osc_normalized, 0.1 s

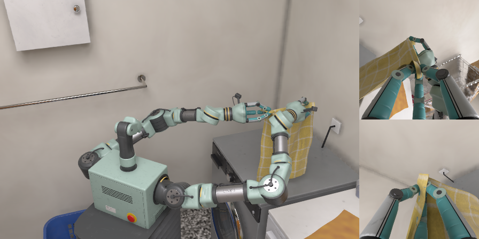R 587 -564 1285, 97 -22 -9, -9 2 -100, 0, tips 0 -5 146, 10 0 149, 4 8 146. L 461 -430 1284, 44 -90 8, -3 7 100, 0, tips 0 8 148, 4 -5 147, -6 -4 148. Camera -933 -770 2064, 76 42 -50, 47 -88 -2

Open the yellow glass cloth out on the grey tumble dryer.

[0.056, 0.048, -0.080, 0.001, 0.008, 0.019, 0.39, 0.000, 0.000, 0.000, 0.000, 0.000, 0.000, 0.000, 0.000, 0.000, 0.050, 0.049, -0.080, 0.015, 0.013, 0.030, 0.43, 0.000, 0.000, 0.000, 0.000, 0.000, 0.000, 0.000, 0.000, 0.000]
